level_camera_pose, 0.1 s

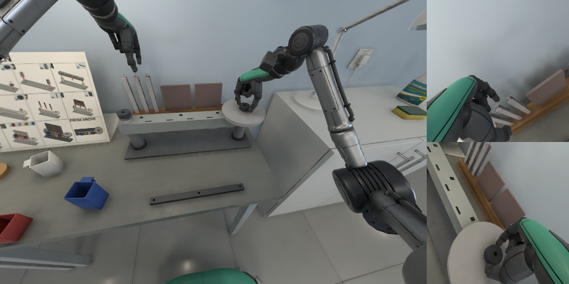R 117 257 417, 1 100 0, -66 1 75, 23, tips 17 21 125, 14 73 125, 7 44 72, -10 41 64, -22 41 58. L -237 168 491, 0 100 0, 14 0 -99, 31, tips 15 -15 124, 15 -78 125, 6 -43 74, -10 -40 66, -21 -39 60. Base. Head -8 30. Camera 415, 3 73 68, 100 -4 0
R529564354501600500434501575023t500500500i500500500m500500500r500500500l500500500 L441542373500600500514500401031t500500500i500500500m500500500r500500500l500500500 B500500500 E500500

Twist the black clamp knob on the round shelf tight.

R529564354501600500434501575022t485502500i514497500r500500499 Lt500501500
